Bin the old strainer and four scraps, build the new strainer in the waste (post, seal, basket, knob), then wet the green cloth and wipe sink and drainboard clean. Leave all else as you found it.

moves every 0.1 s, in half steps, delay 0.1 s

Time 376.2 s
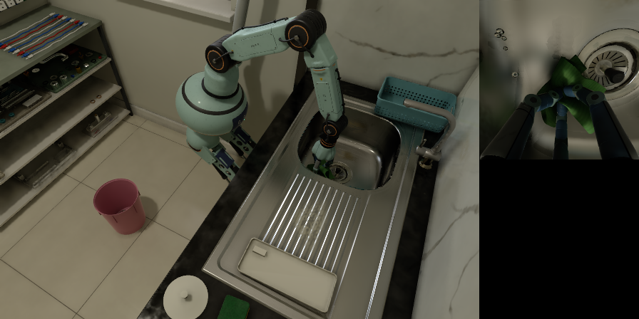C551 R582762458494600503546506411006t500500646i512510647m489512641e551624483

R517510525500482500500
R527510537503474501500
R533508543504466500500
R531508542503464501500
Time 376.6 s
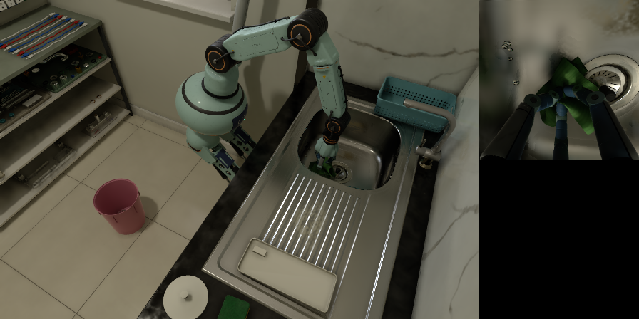C551 R586762463494600503559506419006t500499646i512510647m489512641e553625485

R526508538503464501500
R525508536504464500500
R525508536503462498500
R523508530502462499500
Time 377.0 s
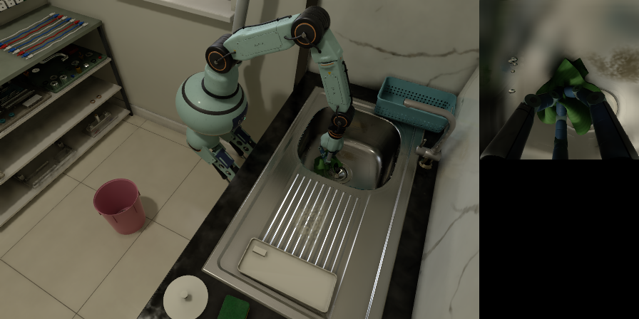C551 R592762471494600503579507439006t500499646i511511647m489512641e556625490

R525508525502462499500
R526508515502464499500
R525508506501464497500
R527510502502462496500
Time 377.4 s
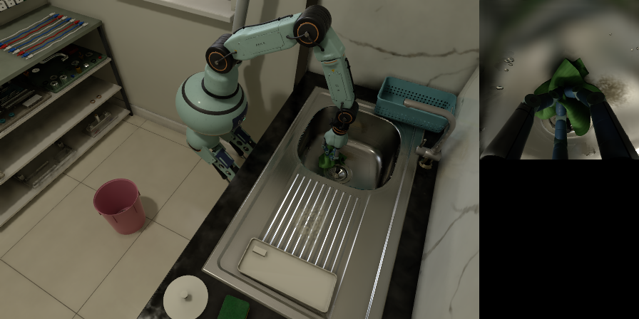C551 R597762475495600502593506462006t500499646i511511647m488511641e558626493

R528508499502462496500
R529508498501462497500
R534508493501462497500
R538508489501464497500
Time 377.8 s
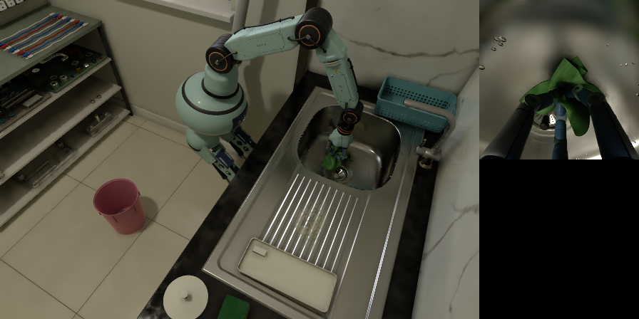C551 R603762474497600502599504490006t500499646i510511647m488511641e560628493

R539508483500464496500
R540508480500462496500
R540508480501462497500
R541506482501464497500
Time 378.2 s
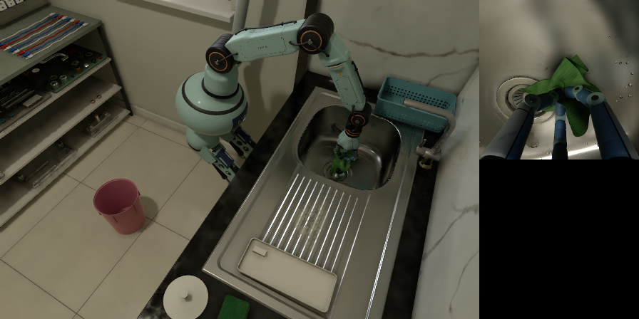C551 R612762471498600502598501518006t500499646i510512647m488510641e561632493

R542506481500464496500
R542506481500462496500
R541506482501462497500
R539504483501464497500
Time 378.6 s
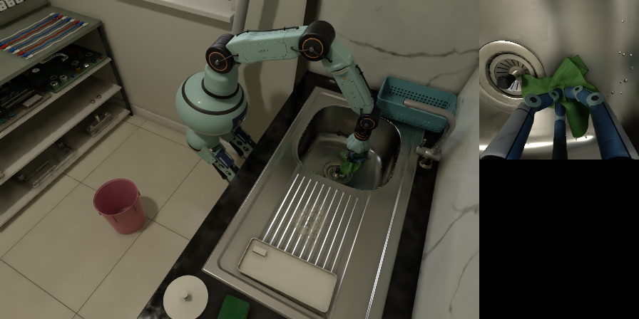C551 R620762467500600503590499544006t500499646i509512647m487510641e564638491

R537506487500464496500
R527506498501464494500
R513506511502464496500
R489508521501472497500
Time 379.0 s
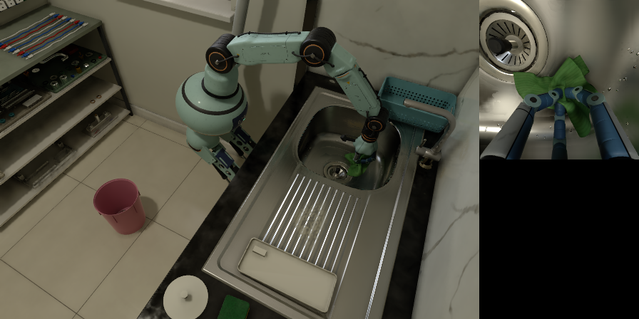C551 R627762466502600504575496567006t500499646i509513647m487509641e565643490

R467508527502482499500
R452508532502490499500
R443506533502492499500
R439506535
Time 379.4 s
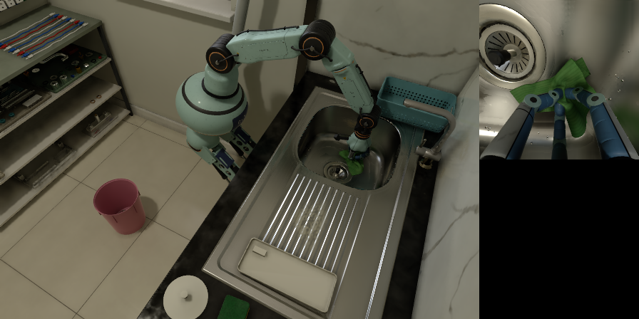C551 R620762471504600505566494575006t500499646i508513647m486509641e564637492

R438506533501494502500
R440506532501494502500
R447508532503494501500
R476508529
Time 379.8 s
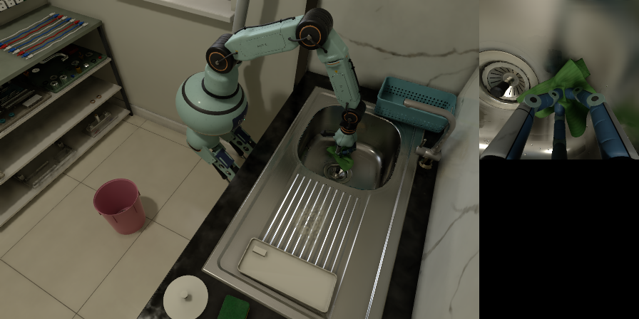C551 R608762478504600505563493578006t500499646i508513647m486509641e560629494

R508506521
R534506502503498501500
R553508484
R559510473
